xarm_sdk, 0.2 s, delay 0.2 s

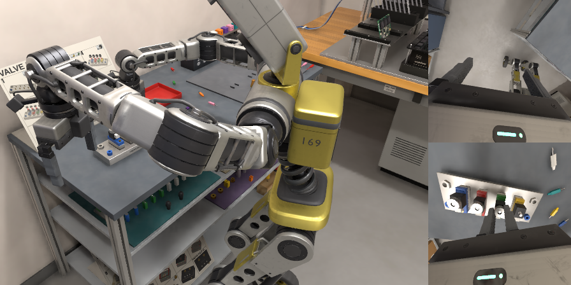R 539 -118 96, 1 0 -100, -1 -100 0, 20. L 385 383 317, 0 0 -100, 0 -100 0, 110. Base. Camera -65 878 805, 24 -77 -59, -95 -30 1
right.set_servo_cartesian([539.2, -118.1, 95.5, -179.9, -0.4, -0.8])
right.set_gripper_position(153)
left.set_servo_cartesian([385.2, 383.0, 316.7, -180.0, 0.0, 0.1])
left.set_gripper_position(850)
base.move(0.0, 0.0, 0.0)

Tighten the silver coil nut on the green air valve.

right.set_servo_cartesian([537.2, -118.4, 95.4, -180.0, -0.1, -52.5])
right.set_gripper_position(107)
left.set_servo_cartesian([384.6, 382.9, 317.0, -180.0, 0.0, 0.1])
